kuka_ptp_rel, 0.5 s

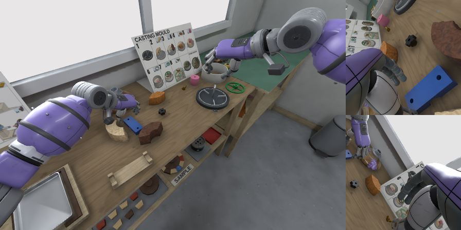R joints 79 87 -46 117 85 -42 -16, 516 -329 252, 42 -9 -91, 71 65 26, 35, tips 15 22 124, 24 72 126, 6 72 125, -10 41 66. L joints 83 16 -59 73 54 -58 -27, 631 -11 53, 27 12 -96, -40 92 0, 55, tips 15 -12 124, 21 -81 125, 4 -82 125, -12 -83 122. Torso joints 430. Base. Head -22 45. Camera 162 -30 494, 65 -26 -71, -37 -93 0

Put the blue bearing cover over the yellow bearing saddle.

R: PTP_REL {A1 0.01, A2 -0.05, A3 0.01, A4 -0.03, A5 -0.03, A6 -0.04, A7 0.00}
R: GRIP(34.4)
L: PTP_REL {A1 -0.96, A2 -0.39, A3 -0.23, A4 -1.75, A5 -0.01, A6 1.50, A7 -1.27}
L: GRIP(54.9)
